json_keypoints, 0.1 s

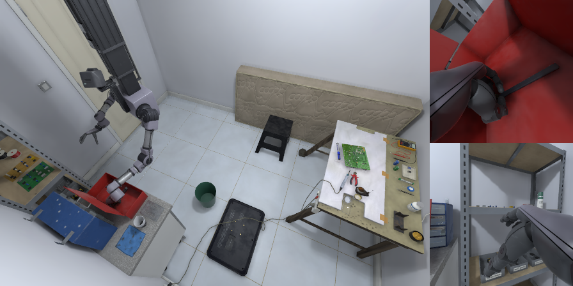R 459 -281 195, 67 47 -58, 74 -35 58, 96, tips 15 -12 123, 26 105 124, 5 106 125, -16 106 122, -40 102 103. L 609 257 2, 13 4 -99, -39 92 -2, 0, tips 16 -35 107, 22 -55 109, 5 -44 72, -11 -40 64, -27 -38 57. Base. Camera 420 1265 1419, -42 -44 -80, -65 75 -7
{"right": {"points": [378.0, -337.4, 263.9, 415.7, -261.0, 161.3, 501.3, -301.5, 228.3], "thumb": [15.0, -12.0, 123.1], "index": [25.9, 105.4, 124.4], "middle": [5.0, 106.2, 125.3], "ring": [-16.1, 106.2, 121.7], "little": [-39.7, 102.0, 103.2]}, "left": {"points": [592.7, 252.8, 120.7, 604.8, 266.5, 1.7, 612.7, 248.1, 2.1], "thumb": [15.6, -34.6, 107.4], "index": [21.6, -55.3, 108.7], "middle": [5.0, -43.7, 71.7], "ring": [-11.4, -40.1, 63.6], "little": [-27.1, -37.6, 57.0]}, "base": [0.0, 0.0, 0.000]}

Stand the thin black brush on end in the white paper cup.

{"right": {"points": [377.8, -337.4, 263.9, 415.4, -261.1, 161.3, 501.1, -301.5, 228.3], "thumb": [15.0, -11.9, 123.1]}, "left": {"points": [592.2, 252.9, 119.7, 604.3, 266.7, 0.7, 612.2, 248.3, 1.0], "thumb": [16.6, -41.3, 105.0], "index": [21.6, -48.3, 105.8], "middle": [5.0, -43.7, 69.5], "ring": [-11.3, -40.1, 61.3], "little": [-27.1, -37.6, 55.1]}}
